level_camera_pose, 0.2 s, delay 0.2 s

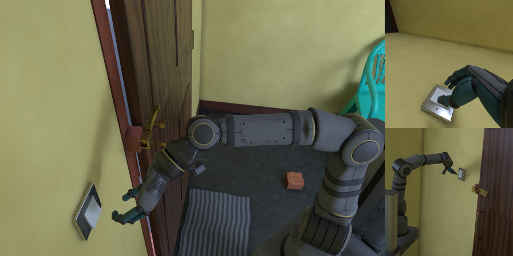R -134 555 334, -77 62 12, -16 0 -99, 28, tips 13 19 105, 18 60 105, 3 60 105. Camera 1813, 0 71 71, 100 -1 0
R467639333423562512484500401028t500500500i500500500m500500500

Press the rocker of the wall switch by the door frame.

R482634335422562512484500401081t500472499i500528499m501530500
